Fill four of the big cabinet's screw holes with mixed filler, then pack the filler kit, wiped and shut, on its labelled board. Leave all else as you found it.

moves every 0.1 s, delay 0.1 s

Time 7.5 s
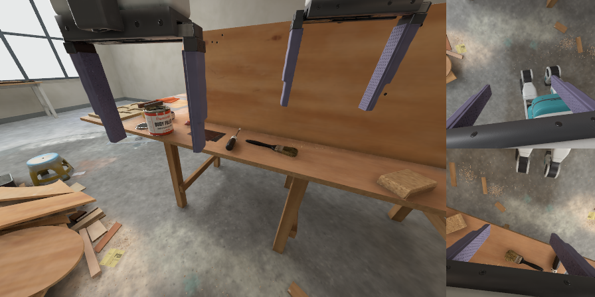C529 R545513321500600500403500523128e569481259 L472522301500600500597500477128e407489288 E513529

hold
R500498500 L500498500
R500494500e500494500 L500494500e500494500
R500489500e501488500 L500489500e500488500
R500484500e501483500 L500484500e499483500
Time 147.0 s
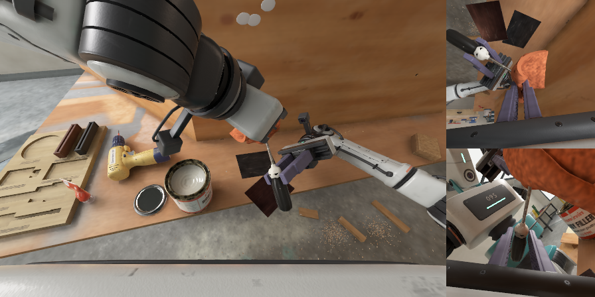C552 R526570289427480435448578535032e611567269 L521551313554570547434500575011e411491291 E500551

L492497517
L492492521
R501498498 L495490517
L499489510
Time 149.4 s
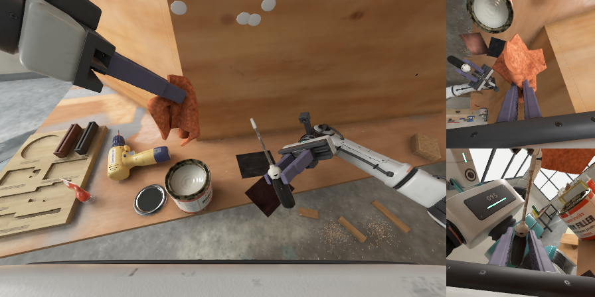C552 R526570289427480435447577536032e612567269 L477534315553570547434500575011e371505262 E500551

hold
hold
hold
hold
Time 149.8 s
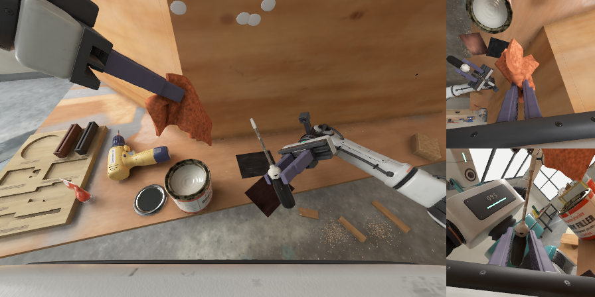C552 R526570289427480435447577536032e612567269 L476534316553571547434500575011e371505262 E500551

hold
hold
hold
hold
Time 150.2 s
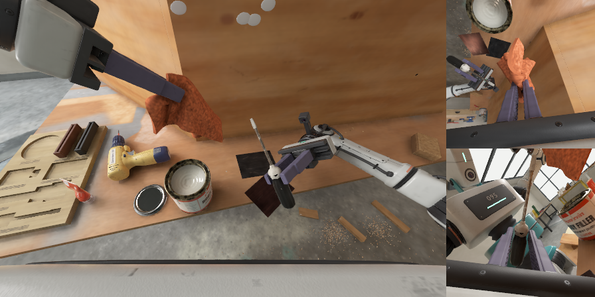C552 R526570289427480435447577536032e612567269 L477534316553571547434500575011e371505262 E500551

hold
hold
hold
hold
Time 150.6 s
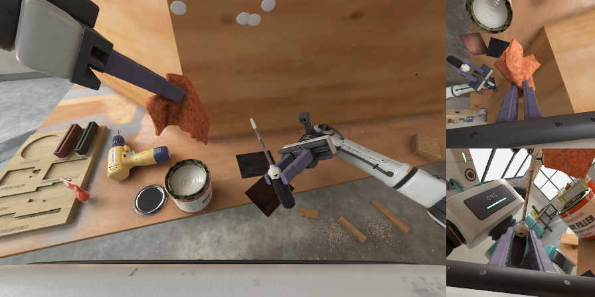C552 R526570289427480435447577536032e611567269 L477534316553571547434500575011e371505262 E500551

hold
hold
hold
hold
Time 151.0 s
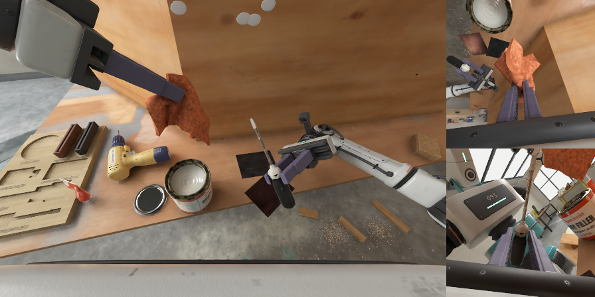C552 R526570289427480435447577536032e612567269 L477534316553571547434500575011e371505262 E500551

hold
hold
hold
hold
